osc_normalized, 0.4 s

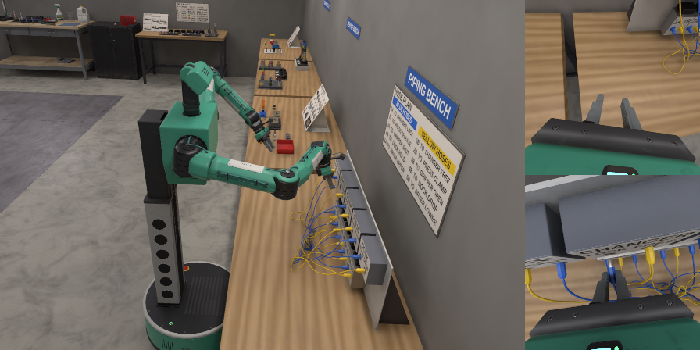R 711 -6 232, 37 -1 -93, -1 -100 0, 13. L 427 415 217, 58 -21 -79, -33 -94 0, 33. Base. Camera 366 -1591 1184, 1 87 -50, 100 1 3

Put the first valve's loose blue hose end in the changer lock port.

[0.061, 0.000, 0.000, 0.000, 0.000, 0.000, 1.00, 0.000, 0.000, 0.000, 0.000, 0.000, 0.000, 0.40, 0.000, 0.000, 0.000]
